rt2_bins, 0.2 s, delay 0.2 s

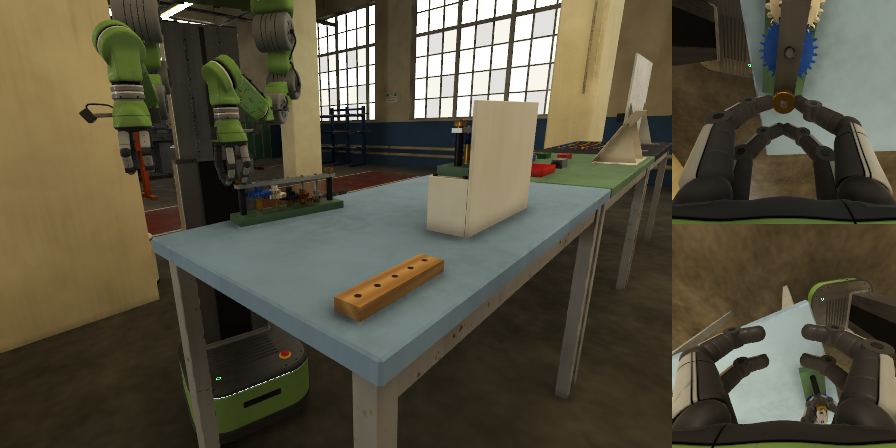R 423 -268 1021, 0 1 -100, -99 12 0, 35, tips 18 -26 130, 18 25 131, -18 25 131, -18 -25 131. L 368 -59 979, 0 0 -100, 98 18 0, 18, tips 19 16 146, 18 -18 145, -18 -5 145, -18 4 145. Base. Camera 1320 -308 1118, -83 48 -27, 51 86 -3

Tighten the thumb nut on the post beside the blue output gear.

0 128 128 128 128 128 128 184 128 128 128 128 128 128 128 128 128 128 128 128 126 128 128 128 128 106 250 128 128 128 128 128 128 128 128 128 128 128 128 128 128 128
